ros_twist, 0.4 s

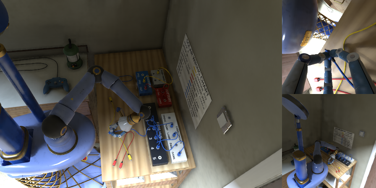R 324 54 843, -71 -3 -70, 70 2 -71, 5, tips 0 -7 142, 12 3 144, -12 3 144. Base. Camera 350 -536 2098, 12 55 -83, 99 -15 4

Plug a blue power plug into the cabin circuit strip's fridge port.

twist: {linear: {x: 0.020, y: 0.104, z: 0.080}, angular: {x: -0.06, y: -0.72, z: -0.03}}
gripper: {position: 0.001}
thumb: {thumb_x: 0.000, thumb_y: 0.000, thumb_z: 0.000}
index: {index_x: 0.000, index_y: 0.000, index_z: 0.000}
middle: {middle_x: 0.000, middle_y: 0.000, middle_z: 0.000}
cmd_vel: {linear: {x: 0.000, y: 0.000}, angular: {z: 0.000}}
